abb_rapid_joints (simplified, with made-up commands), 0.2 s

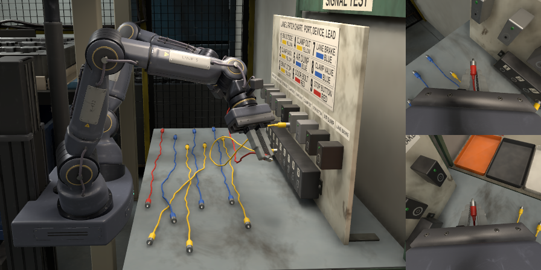R joints -15 20 -13 84 -57 66 80, 547 -374 185, 32 -56 -76, -87 -49 0, 13. L joints 7 18 27 96 -69 66 82, 543 275 166, 49 41 -76, 65 -76 0, 14. Torso joints 380. Base. Camera 361 -1406 532, 4 96 -28, 100 -4 0
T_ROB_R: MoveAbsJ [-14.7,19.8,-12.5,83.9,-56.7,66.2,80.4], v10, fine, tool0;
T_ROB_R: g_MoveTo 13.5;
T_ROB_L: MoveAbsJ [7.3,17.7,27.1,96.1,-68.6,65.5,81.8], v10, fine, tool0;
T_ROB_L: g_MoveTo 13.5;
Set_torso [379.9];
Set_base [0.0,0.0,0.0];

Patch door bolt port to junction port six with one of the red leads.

T_ROB_R: MoveAbsJ [-18.9,16.9,-9.4,87.2,-56.9,66.2,76.8], v300, fine, tool0;
T_ROB_R: g_MoveTo 0.4;
T_ROB_L: MoveAbsJ [7.4,14.8,28.9,96.4,-65.5,64.3,75.4], v150, fine, tool0;
T_ROB_L: g_MoveTo 0.0;
Set_base [-0.2,-0.1,0.0];
